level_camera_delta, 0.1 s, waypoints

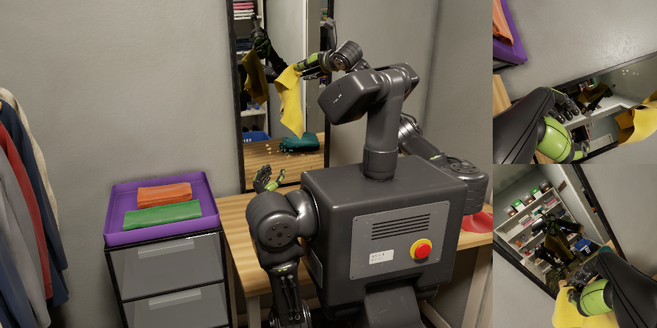R 156 208 1264, -83 34 44, 47 0 88, 0, tips 15 44 122, 21 57 125, 4 56 124, -12 52 121, -28 54 109. L 64 535 1172, 55 -44 71, 79 1 -61, 44, tips 15 -17 124, 21 -76 125, 4 -76 125, -12 -77 122, -27 -79 109. Base. Camera 1580, -2 40 92, 100 6 0

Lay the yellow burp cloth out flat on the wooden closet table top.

R500500500t502509497i499492497m500497499r500500500l500501500 L532477522511493492499t500500500i500500500m500501500r500500500l500500500 B500500500
